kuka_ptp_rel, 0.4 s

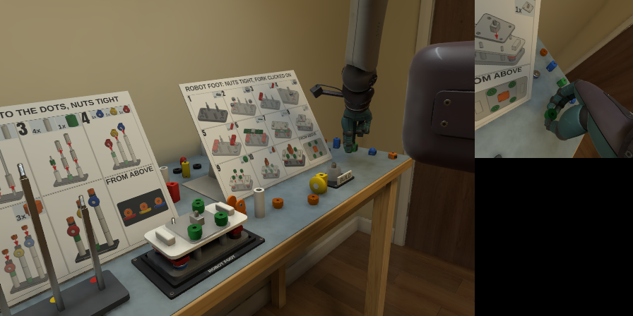R joints 34 69 -11 82 60 -6 -34, 496 -427 52, -1 2 -100, 46 -89 -2, 14, tips 15 33 124, 23 62 125, 6 61 125, -10 43 56, -22 42 51. Torso joints 867. Base. Camera 51 398 329, 71 -63 -31, -68 -74 -6

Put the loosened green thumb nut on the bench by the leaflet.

PTP_REL {A1 -18.41, A2 15.52, A3 -30.09, A4 -7.92, A5 13.59, A6 15.94, A7 24.22}
GRIP(0.0)
SET_thumb({thumb_x 0.0, thumb_y 3.5, thumb_z -1.9})
SET_index({index_x 0.4, index_y -1.8, index_z -0.8})
SET_middle({middle_x 0.2, middle_y -1.0, middle_z -0.9})
